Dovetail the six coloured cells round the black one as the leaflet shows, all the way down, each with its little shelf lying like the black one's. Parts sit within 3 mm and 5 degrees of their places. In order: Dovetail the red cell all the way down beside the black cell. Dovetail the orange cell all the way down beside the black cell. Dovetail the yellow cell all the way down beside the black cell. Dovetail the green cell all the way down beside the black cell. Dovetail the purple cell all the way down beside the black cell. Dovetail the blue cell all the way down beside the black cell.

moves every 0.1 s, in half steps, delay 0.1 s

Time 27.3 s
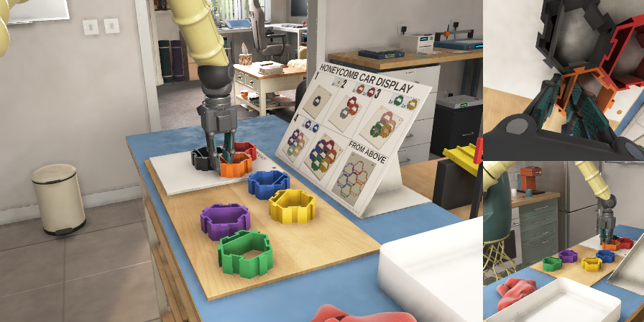C522 R484599503500600500593500536020e454447434

hold
R500502500500502500514
R500502500500502500513
hold
hold
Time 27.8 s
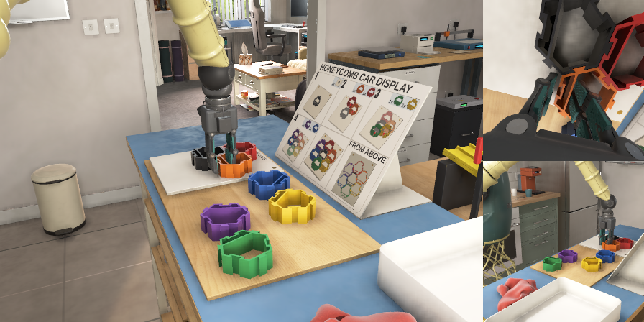C522 R484599503500600500593500536033e454448434

R497494499
R498474501
R501452497
R512438482500508500500
R522438465498518501500e497452462
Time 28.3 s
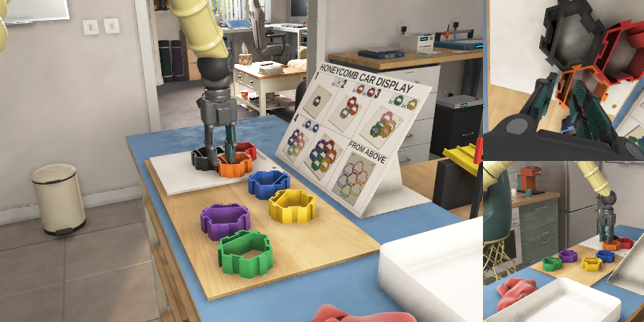C522 R484592503500600501594500535033e453444432

R538454445498528501500e507456460
R550474429500536500504e511464463
R556490422500542500500e513474469
R556496420497544499500e514478472
R554498421497544499497e513482475
